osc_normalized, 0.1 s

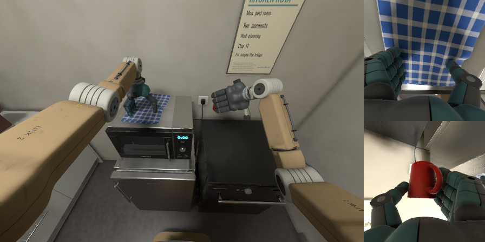R 715 -210 397, 67 33 -66, -43 90 0, 69, tips 0 -54 180, 43 41 183, 14 41 183, -14 41 183, -43 41 183. L 729 266 320, -1 2 -100, -1 -100 -2, 120, tips 0 74 180, 43 -72 184, 14 -72 184, -14 -72 184, -43 -72 184. Head 2 42. Camera 107 1 794, 74 3 -67, 3 -100 0

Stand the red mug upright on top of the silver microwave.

[0.042, 0.113, 0.002, -0.002, 0.004, 0.055, 0.30, 0.000, 0.000, 0.000, 0.000, 0.000, 0.000, 0.000, 0.000, 0.000, 0.000, 0.000, 0.000, 0.000, 0.000, 0.000, -0.034, 0.021, 0.056, -0.004, -0.011, 0.035, -0.42, 0.000, -0.024, -0.003, 0.000, 0.022, 0.000, 0.000, 0.025, 0.000, 0.000, 0.025, 0.000, 0.000, 0.025, 0.000, 0.000, 0.000]
